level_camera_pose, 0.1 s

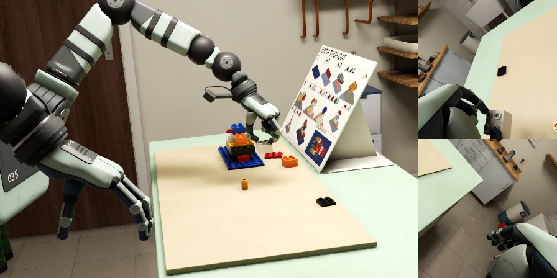R -149 276 634, 0 100 0, 100 0 -1, 81, tips 13 -10 103, 18 89 104, 3 89 105, -11 90 102. L 98 377 1285, 0 100 0, -82 0 57, 16, tips 14 -19 91, 14 -58 92, 5 -38 53, -8 -36 47. Base. Camera 490, -2 27 96, 100 8 0
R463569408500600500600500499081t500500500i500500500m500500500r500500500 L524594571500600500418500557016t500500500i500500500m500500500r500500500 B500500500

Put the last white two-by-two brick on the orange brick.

L521592584500600500419500558001t501488496i502512495
